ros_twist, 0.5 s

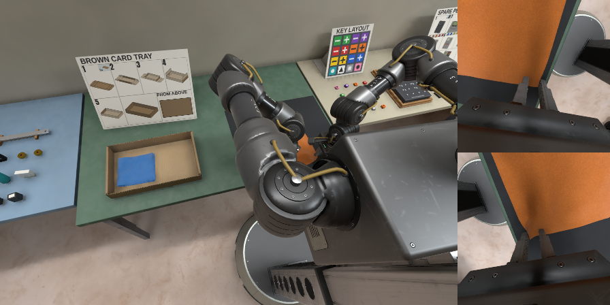R 335 -108 796, 2 0 -100, 100 6 2, 22. L 302 121 796, 2 0 -100, -99 -12 -2, 22. Base. Camera -15 389 1606, 47 -12 -88, -18 -98 4

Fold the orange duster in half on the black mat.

right_twist: {linear: {x: 0.014, y: 0.002, z: 0.000}, angular: {x: 0.01, y: 0.01, z: 0.00}}
right_gripper: {position: 0.011}
left_twist: {linear: {x: 0.013, y: 0.002, z: 0.000}, angular: {x: 0.00, y: 0.01, z: 0.00}}
left_gripper: {position: 0.010}
cmd_vel: {linear: {x: 0.000, y: 0.000}, angular: {z: 0.000}}
